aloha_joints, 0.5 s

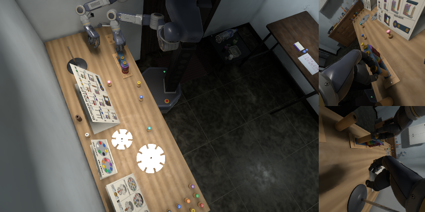R joints 6 72 -78 25 117 -87 -147, 584 -8 134, 25 44 -86, -86 50 0, 32, tips 15 23 124, 24 70 125, 6 71 126, -10 40 66, -22 39 60. L joints 103 -65 -100 69 -96 -107 115, 398 20 139, 0 0 -100, 34 -94 0, 31, tips 15 -24 125, 24 -70 125, 6 -70 125, -10 -40 66, -21 -39 59. Torso joints 652. Base. Camera 304 948 1393, -14 -34 -93, -99 6 13
[1.795, -1.130, -1.737, 1.210, -1.681, -1.865, 2.005, 0.32, 0.015, -0.024, 0.125, 0.024, -0.070, 0.125, 0.006, -0.070, 0.125, -0.010, -0.040, 0.066, -0.021, -0.039, 0.059, 0.103, 1.254, -1.357, 0.443, 2.044, -1.516, -2.565, 0.33, 0.015, 0.023, 0.124, 0.024, 0.070, 0.125, 0.006, 0.071, 0.126, -0.010, 0.040, 0.066, -0.022, 0.039, 0.060, 0.652, 0.000, 0.000, 0.000]

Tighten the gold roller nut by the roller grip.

[1.773, -1.119, -1.741, 1.241, -1.679, -1.843, 1.952, 0.04, 0.015, -0.035, 0.125, 0.024, -0.059, 0.126, 0.006, -0.062, 0.125, -0.010, -0.040, 0.066, -0.021, -0.040, 0.059, 0.103, 1.254, -1.357, 0.443, 2.044, -1.516, -2.564, 0.34, 0.016, 0.024, 0.124, 0.024, 0.070, 0.125, 0.006, 0.071, 0.126, -0.010, 0.040, 0.066, -0.021, 0.039, 0.060, 0.652, 0.000, 0.000, 0.000]
